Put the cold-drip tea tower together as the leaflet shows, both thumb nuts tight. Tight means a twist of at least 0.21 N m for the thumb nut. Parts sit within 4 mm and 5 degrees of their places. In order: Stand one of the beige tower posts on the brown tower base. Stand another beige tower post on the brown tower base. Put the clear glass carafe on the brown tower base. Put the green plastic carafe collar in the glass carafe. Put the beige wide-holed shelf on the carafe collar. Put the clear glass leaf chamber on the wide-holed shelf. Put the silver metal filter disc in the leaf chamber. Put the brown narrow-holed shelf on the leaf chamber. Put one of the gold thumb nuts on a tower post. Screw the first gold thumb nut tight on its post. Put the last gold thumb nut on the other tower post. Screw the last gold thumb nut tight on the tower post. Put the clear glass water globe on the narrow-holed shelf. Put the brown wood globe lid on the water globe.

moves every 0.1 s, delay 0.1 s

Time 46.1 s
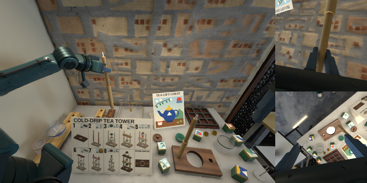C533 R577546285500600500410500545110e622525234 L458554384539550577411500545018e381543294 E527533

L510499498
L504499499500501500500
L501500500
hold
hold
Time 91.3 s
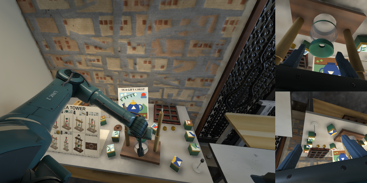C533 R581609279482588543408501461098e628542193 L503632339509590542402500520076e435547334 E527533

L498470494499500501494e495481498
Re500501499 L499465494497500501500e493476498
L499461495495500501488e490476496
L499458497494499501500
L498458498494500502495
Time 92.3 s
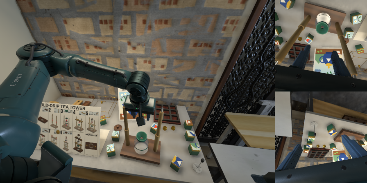C533 R582608279482588543408501461098e628541193 L502589335506596527402500520048e425525329 E527533

L498459499495500501493
L492460503494499501500
L485464508493498502496
L478473515494496501500
L472482522495493501496
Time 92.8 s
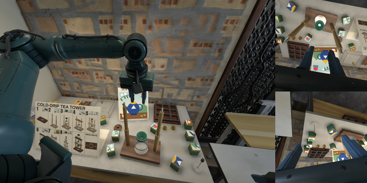C533 R581608279482588543408501461098e628541193 L497567337503599516402500518035e421517325 E527533

L467490524496493501500e478505491
L464494524496493501497e477506490
L464496524496493501500e480507491
L465497524497494501500
L464499523498495501500
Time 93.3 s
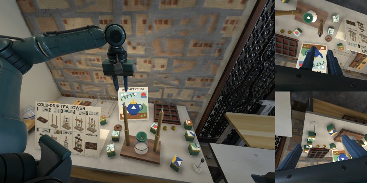C533 R582608279482588543408501461098e628541193 L480563348501600509400500506028e409521320 E527533

L462501521498496500500
L461502519499496500500
L461503517499496501500
L462504516499496501500
L462503517499496500500
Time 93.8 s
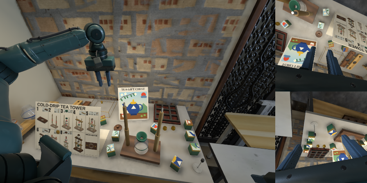C533 R582608279482588543408501461098e628541193 L457564360500600505400500497028e399527315 E527533

L462503517499497500500e489506491
L462503516499497501500e491504492
L463502517499496500500e493504494
L463502517499496500500e496503497
L467503515499497501500
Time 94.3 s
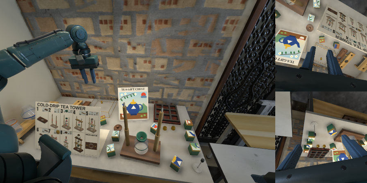C533 R581608279482588543408501461098e628541193 L438565368500600502400500491028e393531310 E527533

L472502513499497500500
L478501511499498500500
L482501509
L487501506500499501500
L492501503
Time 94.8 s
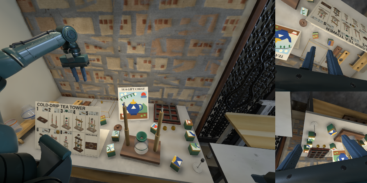C533 R581608279482588543408501461098e628541193 L422566375500600500401500486028e393532310 E527533

L497500501
hold
hold
B500501500
B499503498
B498506496
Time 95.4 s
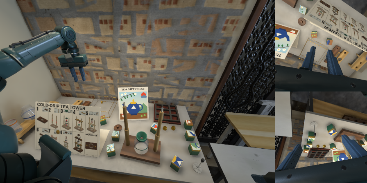C533 R581608279482588543408500461098e628541193 L421566376499600500401499486028e393532309 E527533

B497510495
B495514493
B494517491
B494519490
B493522488
